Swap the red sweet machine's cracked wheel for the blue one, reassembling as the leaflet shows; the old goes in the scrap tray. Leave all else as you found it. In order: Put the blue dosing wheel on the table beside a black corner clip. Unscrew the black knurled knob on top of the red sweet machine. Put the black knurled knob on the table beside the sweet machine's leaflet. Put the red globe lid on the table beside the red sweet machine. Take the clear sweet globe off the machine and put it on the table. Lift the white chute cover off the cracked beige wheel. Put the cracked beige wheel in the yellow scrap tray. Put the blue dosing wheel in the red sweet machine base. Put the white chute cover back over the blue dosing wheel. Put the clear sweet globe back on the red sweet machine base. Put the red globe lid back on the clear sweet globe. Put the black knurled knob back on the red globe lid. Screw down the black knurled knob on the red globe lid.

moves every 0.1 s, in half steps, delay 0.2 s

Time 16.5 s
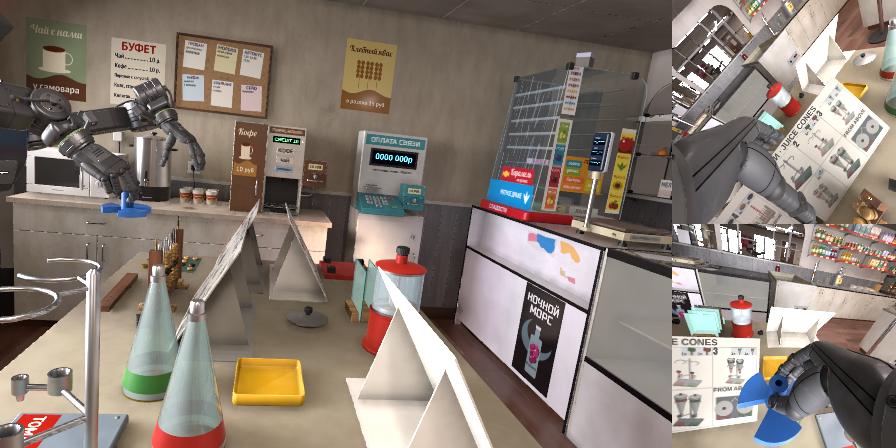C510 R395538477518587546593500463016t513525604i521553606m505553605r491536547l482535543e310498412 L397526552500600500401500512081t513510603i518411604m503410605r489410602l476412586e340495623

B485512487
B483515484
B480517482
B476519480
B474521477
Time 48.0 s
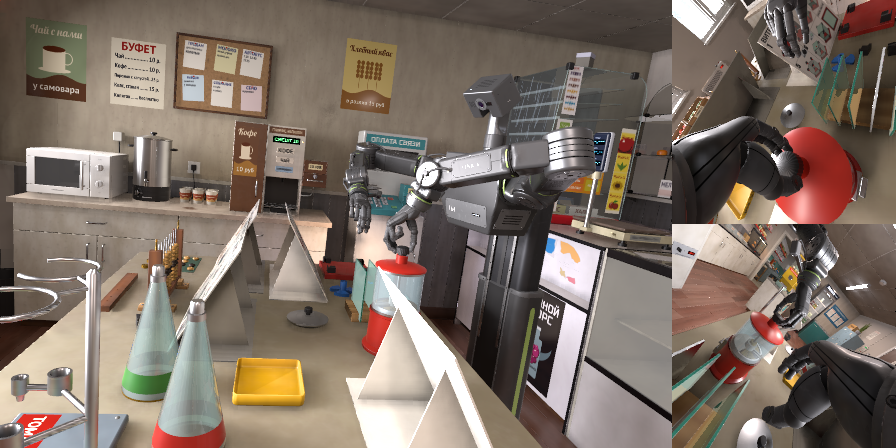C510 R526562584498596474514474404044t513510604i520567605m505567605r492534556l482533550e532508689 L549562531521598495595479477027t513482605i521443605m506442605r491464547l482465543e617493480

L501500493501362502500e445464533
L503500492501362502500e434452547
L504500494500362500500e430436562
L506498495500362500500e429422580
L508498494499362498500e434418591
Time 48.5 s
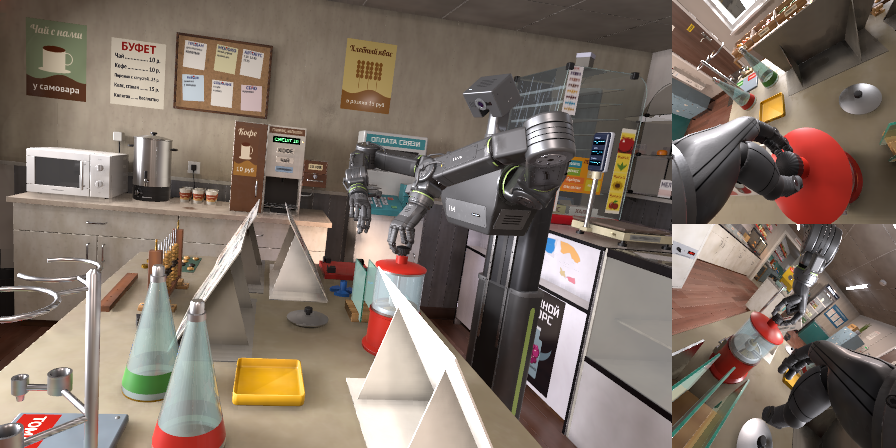C510 R526562584498596474514474404044t513510604i520567605m505567605r492534556l482533550e532507689 L549562531512598517560479577027t513482605i520443605m506442605r491464547l482465543e606484488

L509498496497370499500e442426593
L507498497497382499500e453450575
L508498498498412501500e468470555
L505498497500450500500e482486528
hold
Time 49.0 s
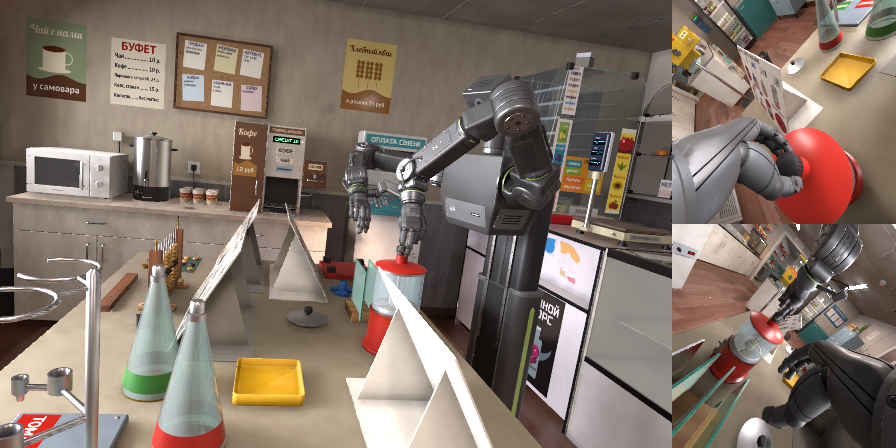C510 R526562584498596473514474404044t513510604i520567605m505567605r492534556l482533550e532507689 L549562531496598520484480597027t512482605i520443605m506442605r491464547l482465543e594470505

hold
hold
Lt501485497i499505499m499508498
L504500498501504502500t500495499i500502499m500503499
L504500498501518502500t500501500i500499500m500499500
L502500499500538500500t500501500
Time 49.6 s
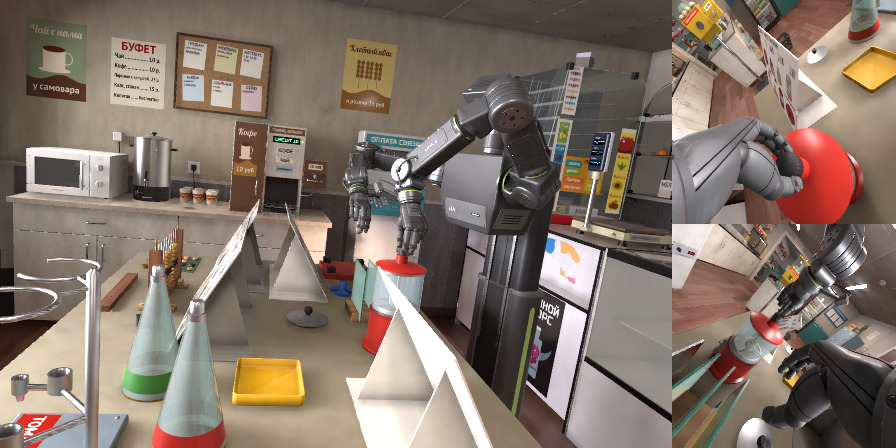C510 R526562584498596473514474404044t513510604i520567605m505567605r492534556l482533550e532507689 L549562530495598520476480595028t512483605i521443605m505442605r491464547l482465543e593469507

L500498500500574500500t500501500i500498500m500498500
L498498501500606500500t499501500i500497500m500497500
L496498502500628500500t499504499i500493500m500493500r500501501l500500501e549526439
L497500504500636500500t499506500i500492501m500493500e559560413
L498500505501638502500t500503500r500501505l501502504e566588401
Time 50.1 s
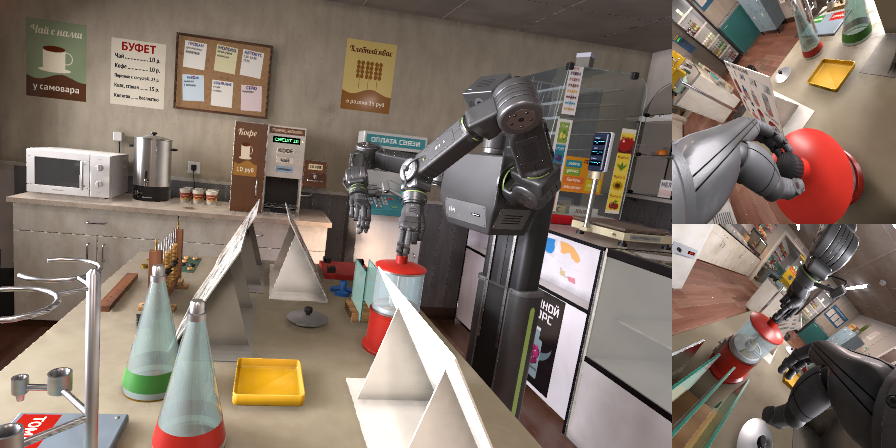C510 R526562584498596473514474404044t513510604i520567605m505567605r492534556l482533550e532507689 L549562531507598519532479593035t513486605i521439605m506438605r491464547l481465543e599471501

L500500504501638502500i499497500r500501504l501502505e573604402
L500498504501638502500t500499500e570592423
L502498504501638502500t500499500r501501503
L502498504501638502500l500500501
L503498505501638502500r500501502l500500501
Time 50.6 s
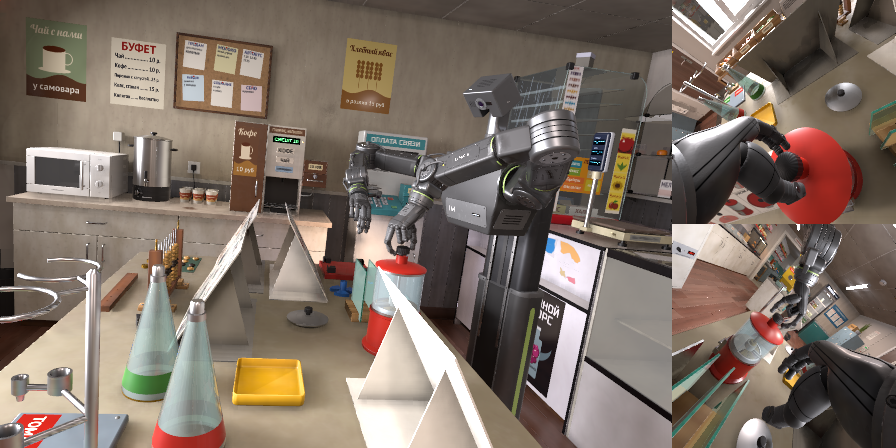C510 R526562584498596474514474404044t513510604i520567605m505567605r492534556l482533550e532507689 L549562531522598504596478518044t513489605i520433605m506433605r492466552l482467548e613488483

L503498505501638502500r500500502l500500501
L503498505502638504500l500500501e498528492
L504500505504638503500
L506500504503640501500l500500501
L506498504502640499500
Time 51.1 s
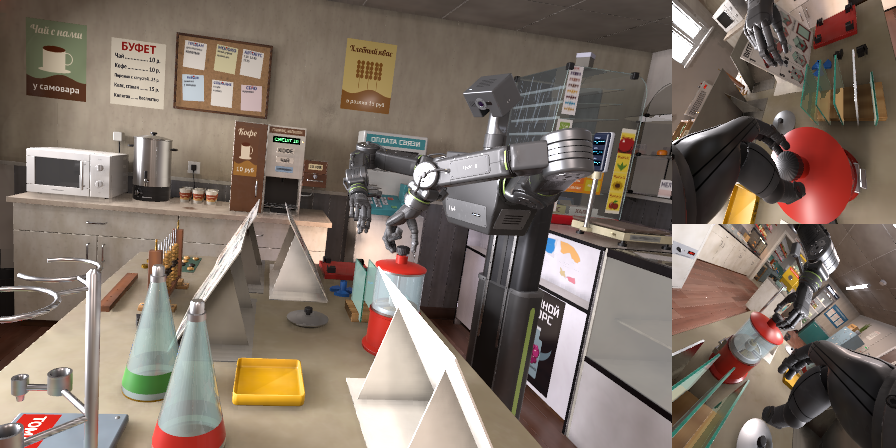C510 R526562584498596474514474404044t513510604i520567605m505568605r492534556l482533550e532507689 L549562531514598483564478426043t513489605i520433605m506433605r492467555l482467549e616495480

L506498504502636499500e444516517
L506498504502624499500
L505498502502606499500e449494524
L504498500502570499500
L504498500500534500500
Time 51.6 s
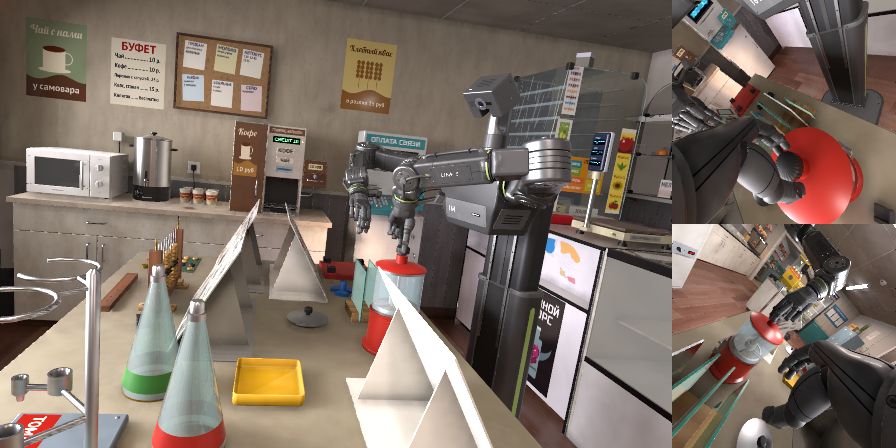C510 R526562584498596474514474404044t513510604i520567605m505567605r492534556l482533550e532507689 L550562532493598480469479407043t513489605i520433605m506433605r492467555l482467550e606499483

hold
hold
L502500499
Lt500497500i500502500m500503500
Lt500491500i500508500m500509500
Lt500488500i500512500m500512500
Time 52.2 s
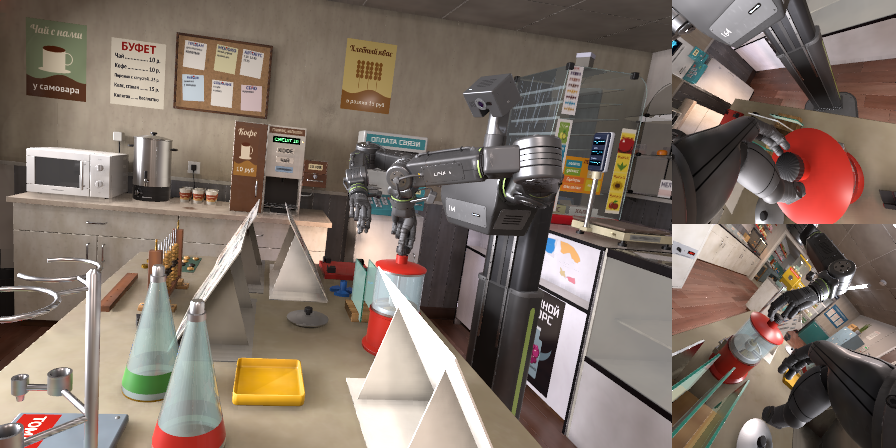C510 R526562584498596474514474404044t513510604i520567605m505567605r492534556l482533550e532507689 L550562532491598481461479411043t513489605i520433605m506433605r492467555l482467550e604498484

Lt500488500i500512500m500513500
Lt500499499i500507500m500504499
Lt501492498i500502499
L502500499500496500500t501484496i499504498m499506497r500500498l500500498
L500500500500480500500t502479494i499506497m499508496l501500498
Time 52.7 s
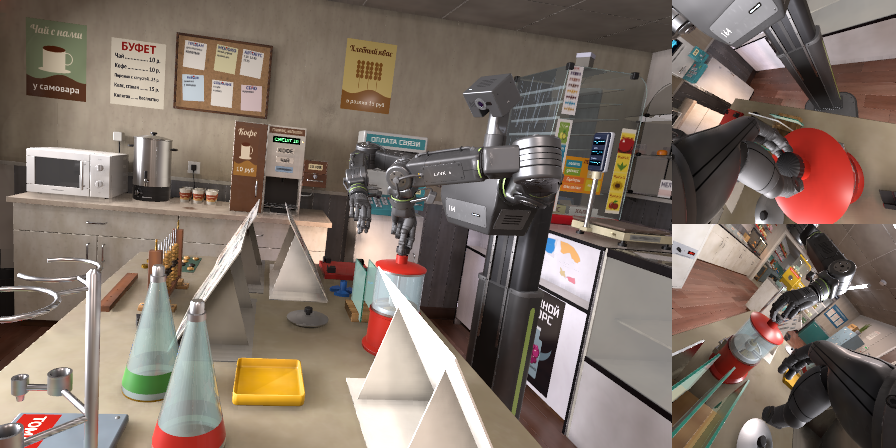C510 R526562584498596473514474404044t513510604i520567605m505567605r492534556l482533550e532507689 L550562532491598481461479410030t513485605i520442606m506442606r492467555l482467550e604499484

L501498502500460500500t501480495i499507498r500500497e515492495
L499498503500424500500t502480495i499509498m500510496l501500498
L499498503500394500500r500500498e544480486
L496498502501374502500r500500498l500500498
L496498500501366502500
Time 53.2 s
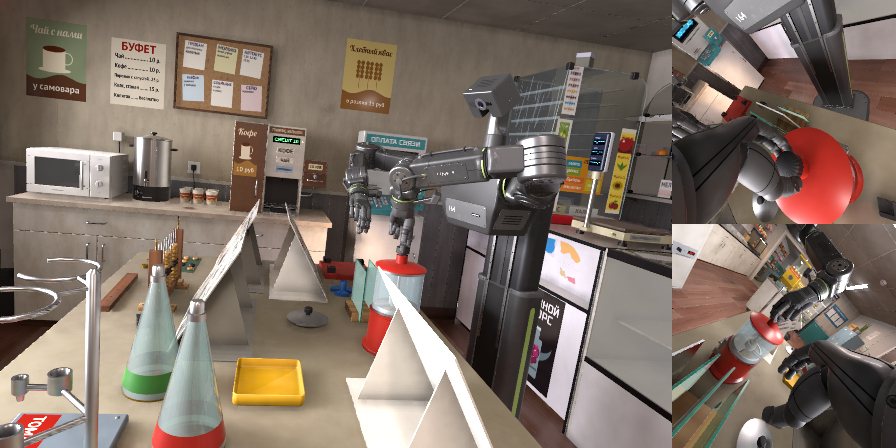C510 R526562584498596474514474404044t513510604i520567605m505567605r492534556l482533550e532507689 L550562532498598479490479403028t512482604i520442605m506441605r492467552l483467547e609497482

L496498497501362502500m499510497r500500498l500500498e542484491
L496498497501362502500e532494492
L496498497501362502500r500500498l500499498
L498498496503362501500
L498498496501362502500
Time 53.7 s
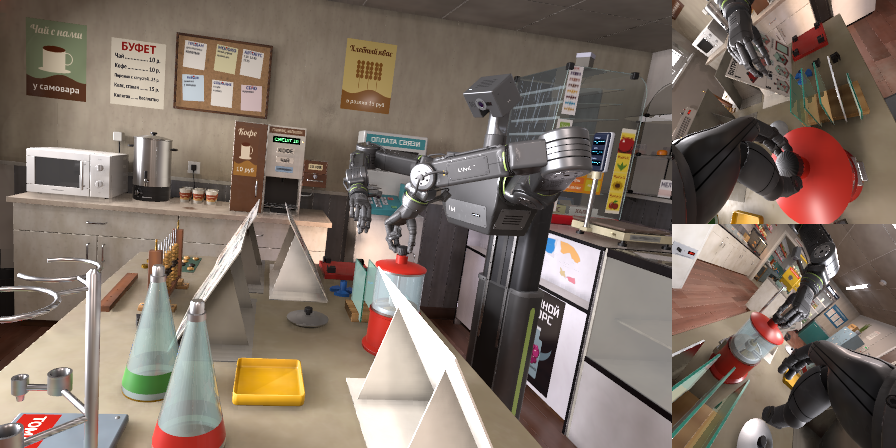C510 R526562584498596474514474404044t513510604i520567605m505567605r492534556l482533550e532507689 L549562531517598486577478441028t513482604i521442605m506441605r492467550l482467545e617493480

L500498496501362502500r499499499l500499499
L502498495501362502500e451474527
L502498495501362502500e439462540
L504498494500362500500e431446555
L505498496499362498500r500499499e426422577
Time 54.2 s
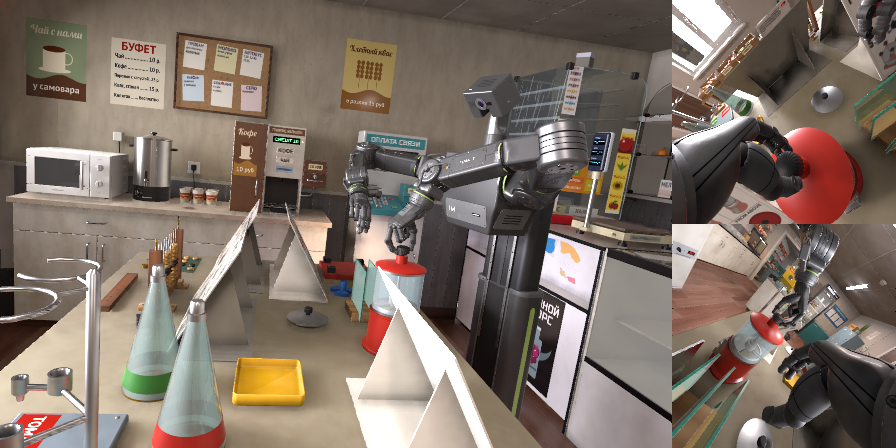C510 R526562584498596474514474404044t513510604i520567605m505568605r492534556l482533550e532507689 L549562531518598511586479546028t513482604i520442605m505441605r491466548l482465543e610488484

L507498497499362498500e427412594
L507498497497364499500e434424595
L508498498497374499500e446440587
L506498499499392498500e459466563
L506498499499430498500
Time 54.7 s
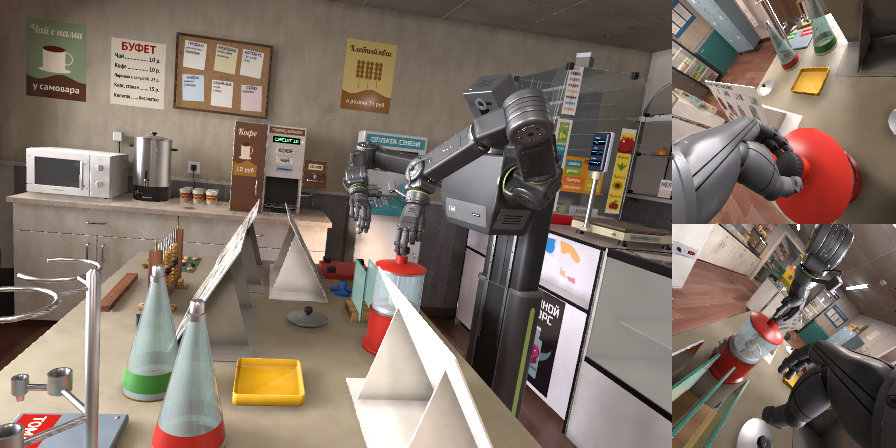C510 R526562584498596474514474404044t513510604i520567605m505567605r492534556l482533550e532507689 L549562531502598521515479597028t512483605i520442605m505442605r492465547l482465543e597472501

hold
L504498498502488499500
hold
hold
L502498499500500500500t502485497i499506499m500507498r500499500
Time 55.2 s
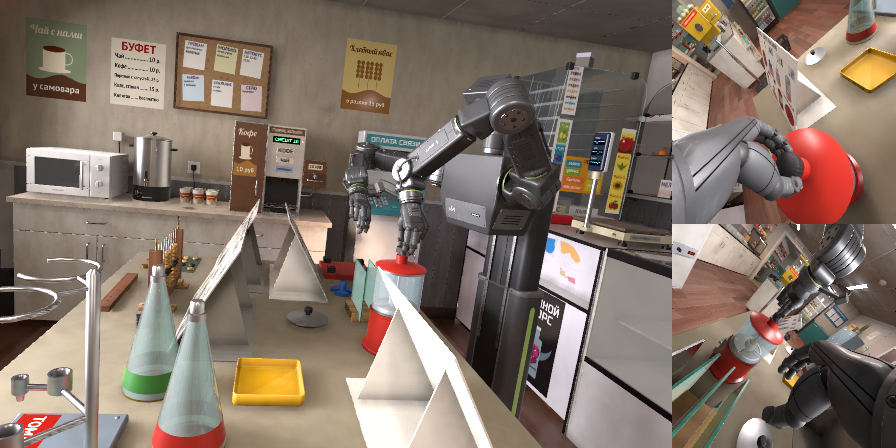C510 R526562584498596474514474404044t513510604i520567605m505567605r492534556l482533550e532507689 L549562530494598520476479595028t512483605i520442605m505442605r492465547l482465543e594470506

L502498499500504500500t501495499i499502499m500503499
L502498499500516500500t500501500i500499500m500499500r500501500
L502498499500536500500t500501500i500499500m500499500r500501500
L500498500500572500500t500501500i500498500m500498500
L498500501500606500500t500502500i500497500m500497500e533500471
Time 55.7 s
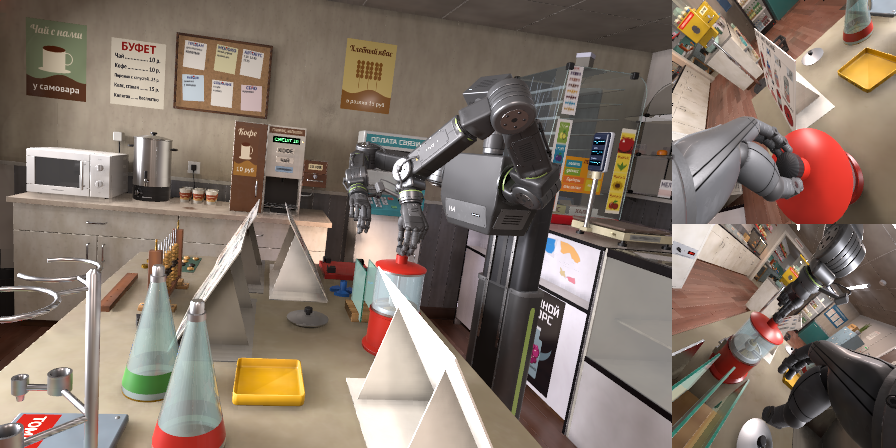C510 R526562584498596474514474404044t513510604i520567605m505567605r492534556l482533550e532507689 L549562530497598520489479597032t513485605i520441605m505440605r492465547l482465543e594470505

L496500502500628500500t500505500i500494500m500494500r500500501l500501501e546520447
L497498504500636500500i500494500m500494500r500500503l500501503e557552420
L500498504500638500500t500502500i500495500r500499504e567586402
L499500503501638502500r500501505l501501505e571604402
L501500502501638502500r500501503e572602418
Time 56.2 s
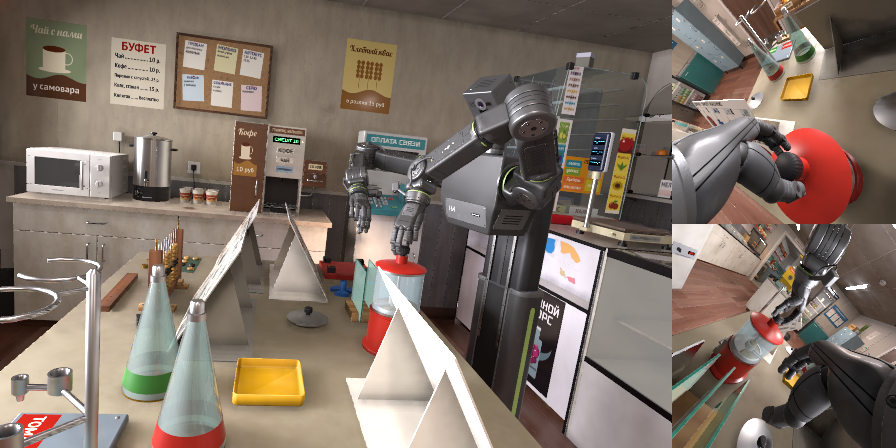C510 R526562584498596473514474404044t513510604i520567605m505567605r492534556l482533550e532508689 L549561531515598515567479571043t512489605i520434605m505434605r492465550l482466545e604477493

L502500504501638502500r500500502l500501503
L503500505501638502500r500500502
L503498505501638502500l500500501
L503498505501638502500r500500502e517526485
L504498505501638502500
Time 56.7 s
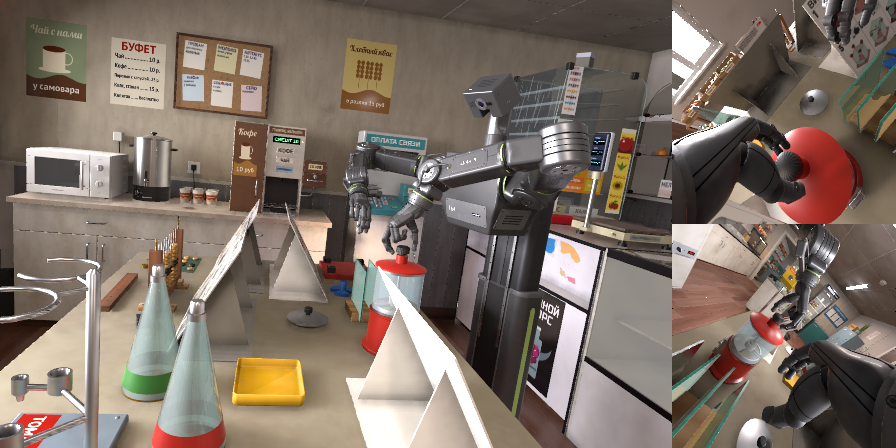C510 R526562584498596474514474404044t513510604i520567605m505567605r492534556l482533550e532507689 L549562531521598494595478477043t512489605i520433605m505433605r492466554l482467550e616492481

L504498505503638501500
L506498504503638501500e468532502
L506498504504638500500
L508500503502636499500e446514517
L508500503502624499500
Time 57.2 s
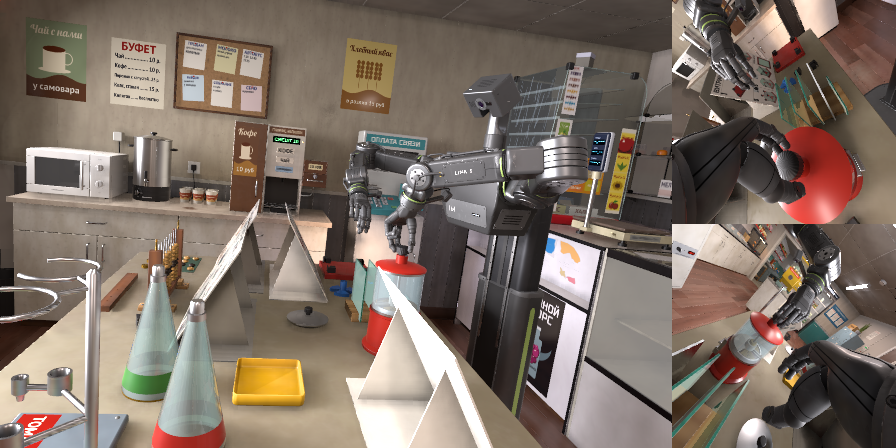C510 R526562584498596474514474404044t513510604i520567605m505568605r492534556l482533550e532507689 L549561531505598479528478406043t512489605i520433605m505433605r492466555l482467550e613499480

L505498502502606499500e449494524
L505498502502568499500
L503498501500534500500
hold
hold
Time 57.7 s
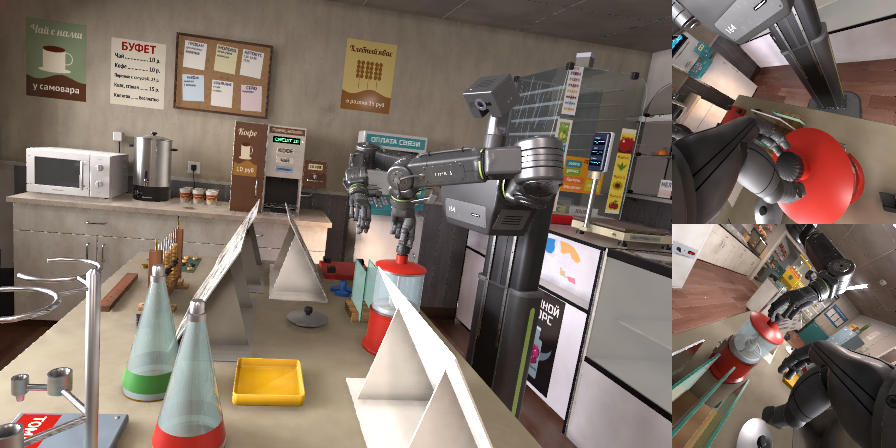C510 R526562584498596474514474404044t513510604i520567605m505568605r492534556l482533550e532508689 L550562532491598481462480410043t512489605i520433605m505433605r492466555l482467550e604499484

hold
Lt500497500i500503500m500503500
L503500501t500491500i500508500m500508500
Lt500488500i500512500m500512500
Lt500488500i500512500m500512500
L503498501500498500500t500499499i500509500m500506500
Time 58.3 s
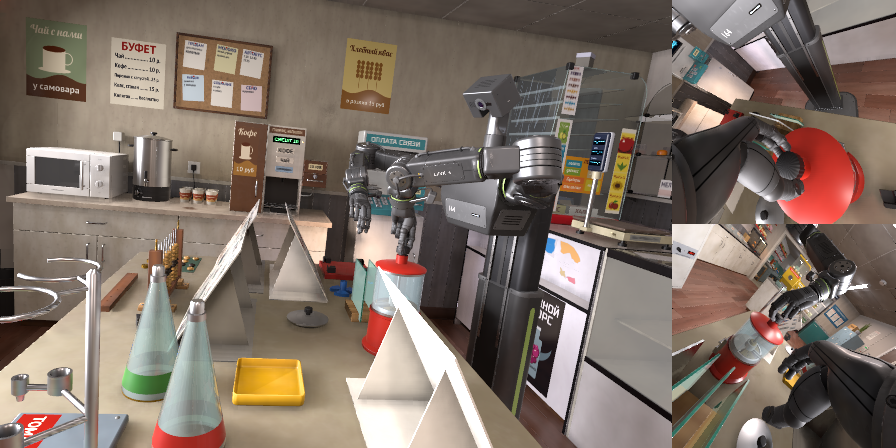C510 R526562584498596474514474404044t513510604i520567605m505567605r492534556l482533550e532508689 L550562532491598481461479411031t512484605i520440605m505440605r492466555l482467550e604499484

L503500501500496500500t501491498i499501499m500503498r500500499
L502500499500482500500t501483496i498503498m500505497r500500497l500500498
L500500500500460500500t502477494i498505497m499507496e512492497
L498498501500424500500t502479495l501500498
L498498501500394500500t503480495i499509498m500510497r500500498l501499498
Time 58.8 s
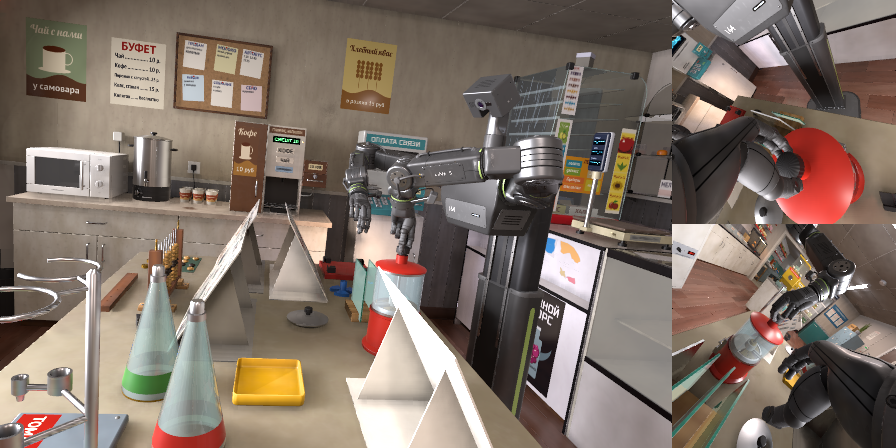C510 R526562584498596474514474404044t513510604i520567605m505567605r492534556l482533550e532508689 L549562531494598480475479405028t512482605i520442605m505442605r492466553l482467548e605498483

L496498502500374500500m500510497r500500498e549478486
L496498502501366502500r500500498l500500498
L497498499501362502500r500500498l500500498e541474494
L497498499501362502500e532492492
L496498497503362501500r500500498l500500498
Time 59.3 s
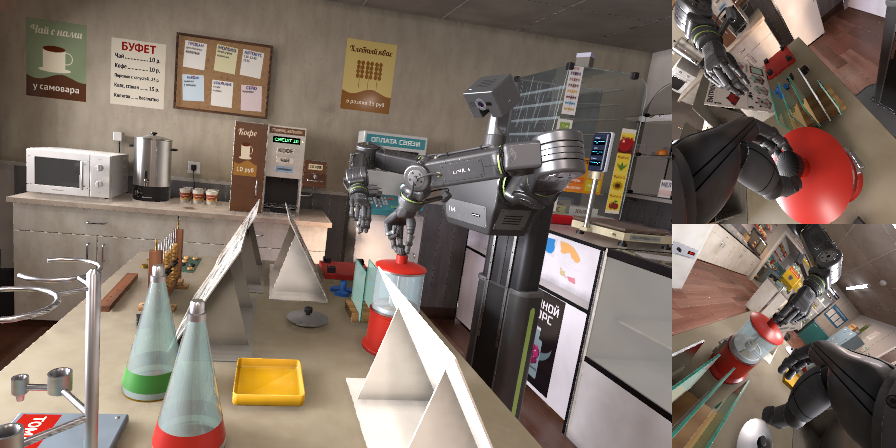C510 R526562584498596474514474404044t513510604i520567605m505567605r492534556l482533550e532507689 L549562531512598482555478420027t512482605i520442605m505442605r492466550l482466546e615494481

L498498496501362502500
L498498496501362502500
L500498496501362502500m500509497r500499499l500499499
L500498496501362502500e451472527
L502498495498362501500e436462539
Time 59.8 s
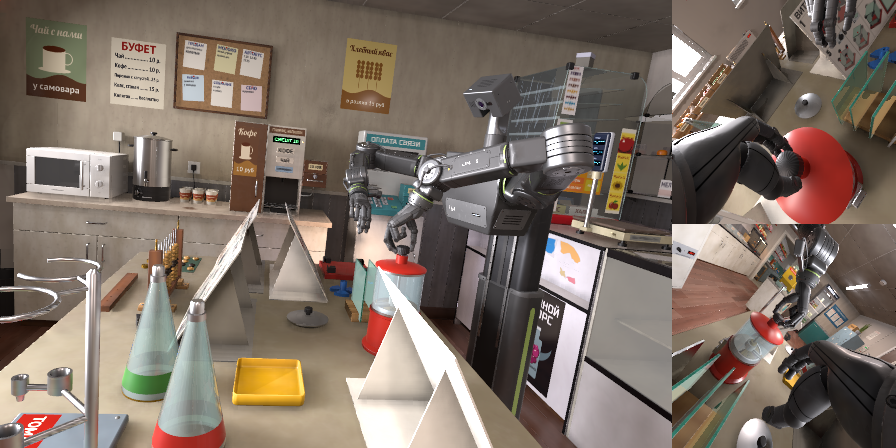C510 R526562584498596474514474404044t513510604i520567605m505567605r492534556l482533550e532507689 L549562531521598502597479507027t512482605i520442605m505442605r492466548l482466544e615491481

L503498496497362499500e427444556
L505498496497362499500r499499499e425424575
L505498496497362499500e428414591
L507498497499364498500e436418599
L505498497499374498500e448440586
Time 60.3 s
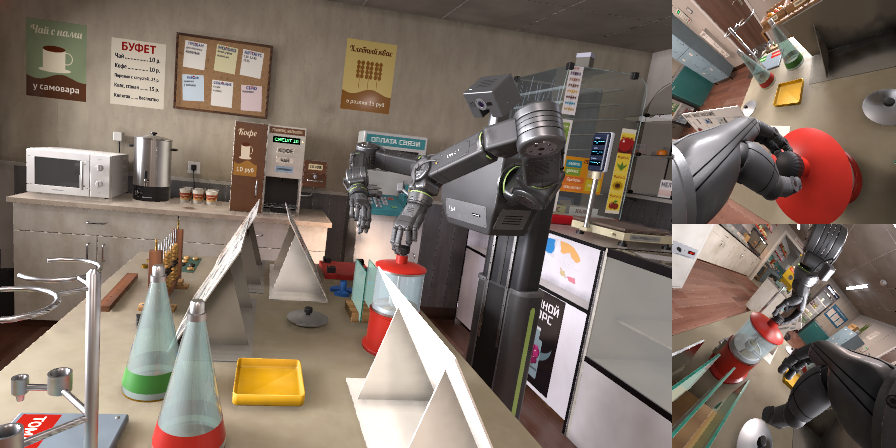C510 R526562584498596474514474404044t513510604i520567605m505567605r492534556l482533550e532507688 L549562531508598520543479588027t511482605i520443605m505442605r491465547l482465543e602478494

L505498497499392498500e459460568
L504498498499430498500
L504498498499466498500t505480495r500499500
hold
hold
